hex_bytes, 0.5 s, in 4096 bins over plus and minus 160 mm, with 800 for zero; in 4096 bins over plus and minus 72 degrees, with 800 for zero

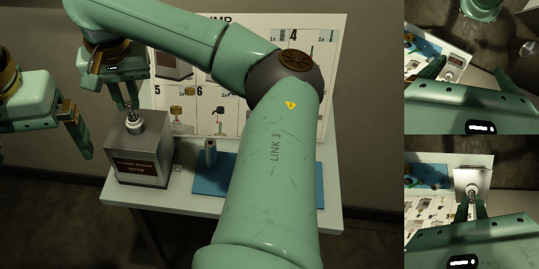R -166 466 437, 0 100 0, -100 0 -10, 17. L -232 359 250, 0 100 0, -99 0 -10, 110. Camera 696, -4 79 61, 100 6 0

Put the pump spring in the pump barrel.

7F9804899800800800DED800800800800800800000
